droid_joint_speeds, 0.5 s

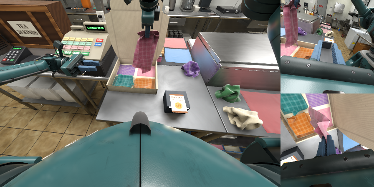R joints 120 2 -119 53 -68 74 -39, 633 -37 307, 37 -4 -93, 92 -9 38, 3. L joints 83 62 -102 81 4 76 -108, 467 207 235, -10 -100 0, -100 10 0, 28. Torso joints 435. Base. Head 0 52. Camera 104 0 495, 62 0 -79, 0 -100 0

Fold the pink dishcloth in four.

[0.00, 0.00, 0.00, 0.00, 0.00, 0.00, 0.00, 0.98, 0.00, 0.00, 0.00, 0.00, 0.00, 0.00, 0.00, 0.75, 0.000, 0.000, 0.000, 0.000, 0.00, 0.00]
